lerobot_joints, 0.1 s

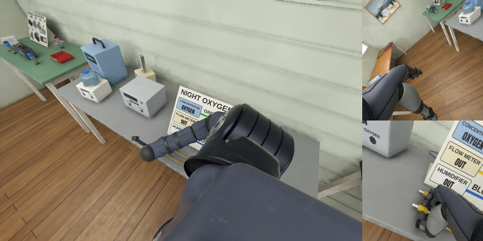R joints 19 44 -60 96 6 -96 149, 415 -357 -3, 23 -7 -97, -5 -100 6, 4, tips 18 33 106, 18 60 108, 6 44 74, -10 40 66, -21 39 59. L joints 71 52 -36 134 70 -114 62, 430 218 468, 0 0 -100, -100 0 0, 96, tips 15 12 123, 21 -106 124, 4 -106 125, -13 -107 122, -28 -104 102. Torso joints 831. Base. Head -58 50. Camera 91 -65 738, 34 -55 -77, -85 -53 0
{"right_j1.pos": 18.5, "right_j2.pos": 44.0, "right_j3.pos": -60.4, "right_j4.pos": 95.8, "right_j5.pos": 5.9, "right_j6.pos": -95.6, "right_j7.pos": 149.1, "right_grip.pos": 4, "right_thumb_x.pos": 17.7, "right_thumb_y.pos": 32.5, "right_thumb_z.pos": 106.2, "right_index_x.pos": 18.2, "right_index_y.pos": 60.0, "right_index_z.pos": 108.4, "right_middle_x.pos": 6.0, "right_middle_y.pos": 43.5, "right_middle_z.pos": 73.9, "right_ring_x.pos": -9.8, "right_ring_y.pos": 40.1, "right_ring_z.pos": 65.8, "right_little_x.pos": -21.0, "right_little_y.pos": 39.1, "right_little_z.pos": 59.3, "left_j1.pos": 71.2, "left_j2.pos": 52.2, "left_j3.pos": -36.4, "left_j4.pos": 134.0, "left_j5.pos": 69.6, "left_j6.pos": -113.5, "left_j7.pos": 62.1, "left_grip.pos": 100, "left_thumb_x.pos": 15.1, "left_thumb_y.pos": 12.0, "left_thumb_z.pos": 123.1, "left_index_x.pos": 21.1, "left_index_y.pos": -105.7, "left_index_z.pos": 124.2, "left_middle_x.pos": 4.0, "left_middle_y.pos": -106.2, "left_middle_z.pos": 125.3, "left_ring_x.pos": -12.5, "left_ring_y.pos": -106.9, "left_ring_z.pos": 121.6, "left_little_x.pos": -28.1, "left_little_y.pos": -104.4, "left_little_z.pos": 102.2, "t1.pos": 831.0, "forward.pos": 0.0, "left.pos": 0.0, "turn_left.pos": 0.0, "pan.pos": -57.9, "tilt.pos": 49.9}

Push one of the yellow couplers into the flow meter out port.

{"right_j1.pos": 18.5, "right_j2.pos": 44.0, "right_j3.pos": -60.5, "right_j4.pos": 95.7, "right_j5.pos": 5.9, "right_j6.pos": -95.5, "right_j7.pos": 149.2, "right_grip.pos": 0, "right_thumb_x.pos": 18.7, "right_thumb_y.pos": 38.5, "right_thumb_z.pos": 102.7, "right_index_x.pos": 19.8, "right_index_y.pos": 52.3, "right_index_z.pos": 103.7, "right_middle_x.pos": 6.0, "right_middle_y.pos": 43.5, "right_middle_z.pos": 70.9, "right_ring_x.pos": -9.8, "right_ring_y.pos": 40.1, "right_ring_z.pos": 62.7, "right_little_x.pos": -21.0, "right_little_y.pos": 39.1, "right_little_z.pos": 57.3, "left_j1.pos": 71.2, "left_j2.pos": 52.2, "left_j3.pos": -36.4, "left_j4.pos": 134.0, "left_j5.pos": 69.6, "left_j6.pos": -113.5, "left_j7.pos": 62.1, "left_grip.pos": 100, "left_thumb_x.pos": 15.1, "left_thumb_y.pos": 12.0, "left_thumb_z.pos": 123.1, "left_index_x.pos": 21.1, "left_index_y.pos": -105.7, "left_index_z.pos": 124.2, "left_middle_x.pos": 4.0, "left_middle_y.pos": -106.2, "left_middle_z.pos": 125.3, "left_ring_x.pos": -12.5, "left_ring_y.pos": -106.9, "left_ring_z.pos": 121.5, "left_little_x.pos": -28.1, "left_little_y.pos": -104.4, "left_little_z.pos": 102.2, "t1.pos": 831.0, "forward.pos": -0.2, "left.pos": 0.0, "turn_left.pos": 0.0, "pan.pos": -57.8, "tilt.pos": 49.9}
